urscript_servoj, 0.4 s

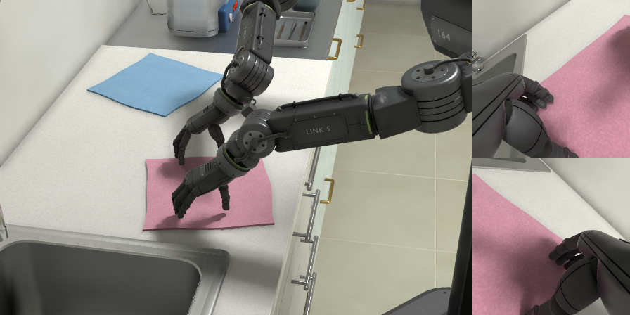R joints 65 52 -86 101 31 -70 96, 576 -254 25, 10 9 -99, 86 -51 4, 69, tips 13 -2 105, 18 80 105, 3 80 105, -10 81 102, -23 79 90. L joints 77 -7 -100 37 82 -35 22, 656 -115 26, -3 -12 -99, -86 50 -4, 69, tips 13 2 105, 18 -81 106, 3 -80 105, -11 -81 102, -23 -81 89. Torso joints 802. Camera 1226 912 886, -45 -71 -54, -84 55 -2
servoj([1.1431, 0.8999, -1.5023, 1.7640, 0.5426, -1.2132, 1.6692]) # right
rq_move(36) # right
set_thumb([0.013, -0.002, 0.105]) # right
set_index([0.018, 0.080, 0.105]) # right
set_middle([0.003, 0.080, 0.105]) # right
set_ring([-0.010, 0.081, 0.102]) # right
set_little([-0.023, 0.079, 0.090]) # right
servoj([1.3382, -0.1203, -1.7515, 0.6454, 1.4233, -0.6090, 0.3795]) # left
rq_move(36) # left
set_thumb([0.013, 0.002, 0.105]) # left
set_index([0.018, -0.081, 0.106]) # left
set_middle([0.003, -0.080, 0.105]) # left
set_ring([-0.011, -0.081, 0.102]) # left
set_little([-0.023, -0.081, 0.089]) # left
set_torso([0.802])

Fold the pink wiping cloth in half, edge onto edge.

servoj([1.1207, 0.8820, -1.5093, 1.7183, 0.5258, -1.1788, 1.6602]) # right
rq_move(35) # right
set_middle([0.003, 0.081, 0.105]) # right
set_little([-0.024, 0.080, 0.090]) # right
servoj([1.2906, -0.1839, -1.7207, 0.5120, 1.4558, -0.5929, 0.2787]) # left
rq_move(35) # left
set_index([0.018, -0.080, 0.106]) # left
set_ring([-0.010, -0.082, 0.102]) # left
set_little([-0.023, -0.082, 0.089]) # left
